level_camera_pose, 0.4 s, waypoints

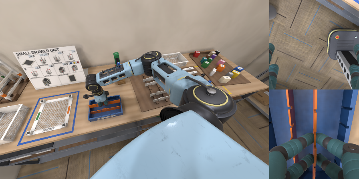R -210 559 307, -1 100 4, -24 -4 97, 0, tips 19 -5 131, 19 8 131, -19 7 131, -19 -6 130. L -533 262 -113, 0 100 0, 75 0 66, 112, tips 19 66 131, 19 -66 131, -19 -66 131, -19 66 131. Base. Head -41 53. Camera 1404, 0 80 60, 100 0 0
R447640327499600504476496597000t500500500i500500500m500500500r500500500 L367565222500600500575500566112t500500500i500500500m500500500r500500500 B500500500 E500500

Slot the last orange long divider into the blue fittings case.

Rt500517491i500474484m500475485r500523485 L367566222500600500575500566112 E501500
